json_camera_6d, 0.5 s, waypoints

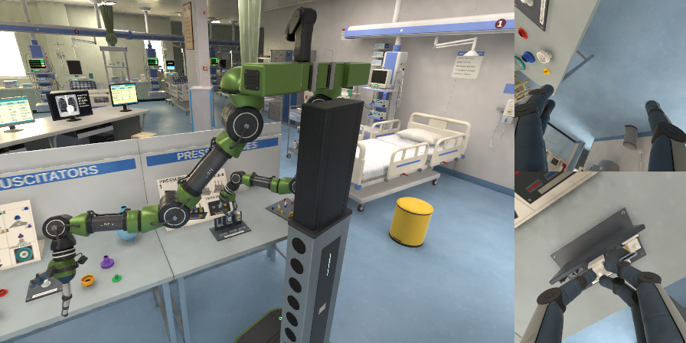R -160 239 1579, 4 90 44, 100 -6 4, 5, tips 0 -13 145, 12 13 147, -12 5 144. L -660 400 888, -47 86 19, 82 50 -28, 126, tips 0 75 145, 12 -73 147, -12 -73 147. Base. Camera 1717, 2 -92 -39
{"right": {"position": [-0.160, 0.239, 1.579], "rotation": [-0.067, -0.439, 0.896, 0.997, -0.062, 0.044], "gripper": 0.005, "thumb": [0.000, -0.013, 0.145], "index": [0.012, 0.013, 0.147], "middle": [-0.012, 0.005, 0.144]}, "left": {"position": [-0.660, 0.400, 0.888], "rotation": [0.338, -0.024, 0.941, 0.817, 0.503, -0.281], "gripper": 0.126, "thumb": [0.000, 0.075, 0.145], "index": [0.012, -0.073, 0.147], "middle": [-0.012, -0.073, 0.147]}, "base": [0.000, 0.000, 0.000]}

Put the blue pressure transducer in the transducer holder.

{"right": {"position": [-0.159, 0.252, 1.585], "rotation": [-0.068, -0.440, 0.895, 0.997, -0.063, 0.045], "gripper": 0.000, "thumb": [0.000, -0.007, 0.143], "index": [0.012, 0.003, 0.143], "middle": [-0.012, 0.005, 0.145]}, "left": {"position": [-0.660, 0.400, 0.888], "rotation": [0.338, -0.023, 0.941, 0.817, 0.503, -0.281], "gripper": 0.126, "thumb": [0.000, 0.075, 0.145], "index": [0.012, -0.073, 0.147], "middle": [-0.012, -0.073, 0.147]}, "base": [0.000, 0.000, 0.000]}
